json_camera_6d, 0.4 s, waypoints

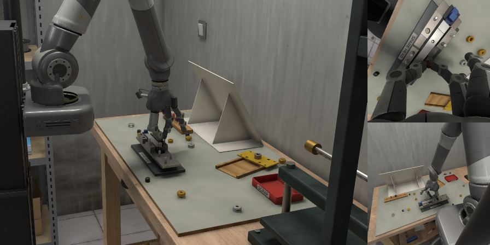R -77 42 1768, 2 92 39, 55 -34 77, 4, tips 0 -16 175, 30 94 176, 0 12 177, -30 95 176. Base. Camera 707, 3 -95 -32
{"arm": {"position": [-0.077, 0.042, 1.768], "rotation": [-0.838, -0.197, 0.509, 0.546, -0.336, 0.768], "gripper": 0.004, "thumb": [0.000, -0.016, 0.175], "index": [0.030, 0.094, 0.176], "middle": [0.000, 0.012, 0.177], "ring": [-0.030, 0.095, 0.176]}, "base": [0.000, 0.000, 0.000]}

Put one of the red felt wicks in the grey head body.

{"arm": {"position": [-0.077, 0.044, 1.768], "rotation": [-0.838, -0.197, 0.509, 0.545, -0.336, 0.768], "gripper": 0.000, "thumb": [0.000, -0.005, 0.171], "index": [0.030, 0.094, 0.176], "middle": [0.000, -0.003, 0.171], "ring": [-0.030, 0.094, 0.176]}, "base": [0.000, 0.000, 0.000]}
